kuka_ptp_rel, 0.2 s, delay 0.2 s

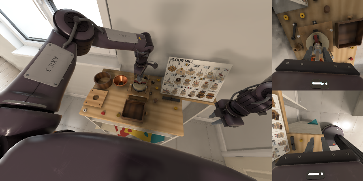R joints 125 78 -134 124 -78 1 34, 365 -341 212, 0 0 -100, -99 -17 0, 26. L joints 103 7 -128 66 -61 26 -134, 589 86 182, 0 1 -100, -97 25 0, 34. Torso joints 870. Base. Head 12 56. Camera 126 13 719, 54 12 -83, 22 -98 0

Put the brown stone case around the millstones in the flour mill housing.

L: PTP_REL {A1 2.09, A2 0.23, A3 0.58, A4 0.75, A5 -1.47, A6 1.24, A7 -0.16}
